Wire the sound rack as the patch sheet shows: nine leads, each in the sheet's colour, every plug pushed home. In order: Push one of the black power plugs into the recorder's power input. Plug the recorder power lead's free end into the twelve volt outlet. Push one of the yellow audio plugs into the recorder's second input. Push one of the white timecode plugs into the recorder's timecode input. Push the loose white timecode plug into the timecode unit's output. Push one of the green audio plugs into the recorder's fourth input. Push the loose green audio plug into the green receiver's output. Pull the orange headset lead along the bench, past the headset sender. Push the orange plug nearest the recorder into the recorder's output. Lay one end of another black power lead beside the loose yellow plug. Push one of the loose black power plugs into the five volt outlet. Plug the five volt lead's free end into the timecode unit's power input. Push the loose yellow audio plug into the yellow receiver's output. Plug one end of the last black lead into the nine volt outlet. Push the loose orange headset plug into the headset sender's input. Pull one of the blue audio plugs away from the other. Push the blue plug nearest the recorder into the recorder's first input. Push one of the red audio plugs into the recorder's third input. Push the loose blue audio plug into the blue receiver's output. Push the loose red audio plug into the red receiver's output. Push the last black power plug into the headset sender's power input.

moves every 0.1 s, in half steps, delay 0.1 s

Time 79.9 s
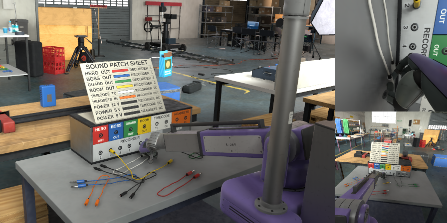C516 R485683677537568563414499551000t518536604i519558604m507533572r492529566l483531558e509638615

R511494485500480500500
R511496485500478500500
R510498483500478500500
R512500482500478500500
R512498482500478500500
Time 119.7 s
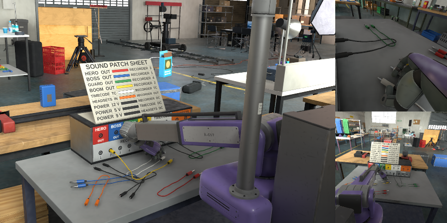C516 R489684679509587549598500482008t518528604i518567605m507536587r491531579l482532570e475635639

hold
hold
hold
hold
hold
R503498501500502500500
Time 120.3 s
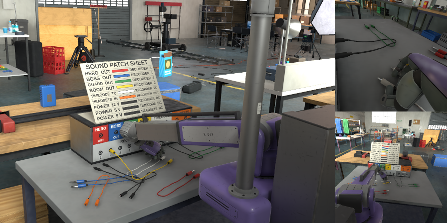C516 R489684679509587549598500482008t518528604i518567605m507536587r491531579l482532570e475635639

R500500504500504500500
R499502507500504500500
R499506507500504500500
R502506504
R503506501500502500500
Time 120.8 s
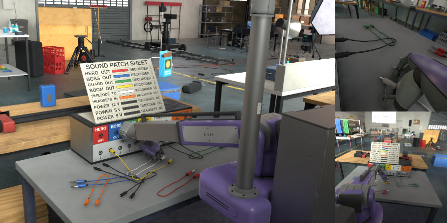C516 R489685680511587549598500479008t518528604i518567605m507536587r491531579l482532570e474637641

R504506500
R504506500
R503508501
R502508499
R502506499
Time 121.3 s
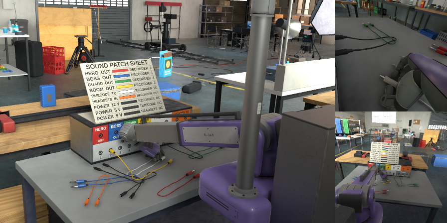C516 R489687680511587549598500478008t518528604i518566605m507536587r491531579l482532570e474639642

R502498499
Ri499501501
hold
Ri499501501
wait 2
Rt500502500i500498500
Rt500505501i501495500
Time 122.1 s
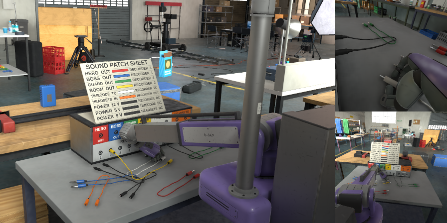C516 R489687680511587548598500478008t518528604i518566605m507536587r491531579l482532570e474638642

Rt500505500
Ri501495499
Rt500502500i501495499
Rt500502500i501495499
Rt500502500i500495499
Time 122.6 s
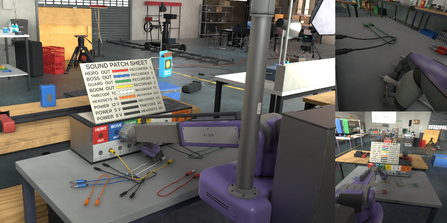C516 R489687680511587549598500478000t518534604i519559604m507536587r491531579l482532570e474638642

Rt500500499i500499499m500500499r500500499
R503500501t500502498i500497498m500498496r500499496l501499497
Ri500498498l502499496
R502500499m500498496r500499496
R502500499t500502500m500498496r500499496l501500497
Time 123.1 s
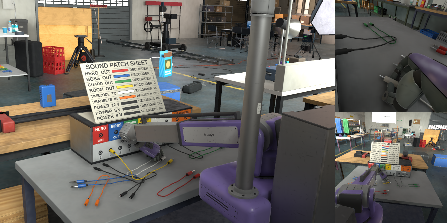C516 R489687680511587549598500478000t518535603i519558604m507534583r492530575l483531567e474639642

Rt500501500i501497499m500499496r500499496l501500497
Rr500499496
Rm500500498r500500497
Ri500496498r500500497
Rt499502499m500500498
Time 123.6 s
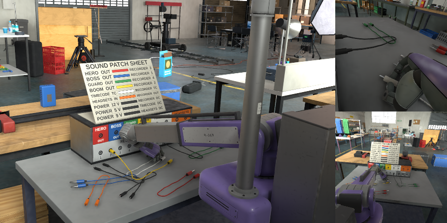C516 R489687680511587549598500478000t518535603i519558604m507534579r492529571l483531563e474639642

Rt500502499m500500498r500500497l500500499
Ri501495498m500500497r500500496l500500498
Rm500499497l501500498
Rm500499497r500500496l501500498
R502498499t499502499i501495497
R504494498t500505497i502492495
